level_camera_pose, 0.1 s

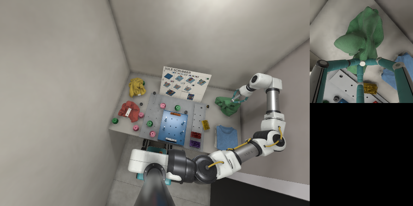R 635 922 424, 0 100 0, 1 0 -100, 8, tips 0 -9 198, 8 10 199, -8 1 198. Base. Camera 1917, -1 92 40, 100 1 0
R659731356500600500501500400008t500500500i500500500m500500500 B500500500

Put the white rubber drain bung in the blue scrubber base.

R659730356500600500501500400011t500516494i479482489m522491490
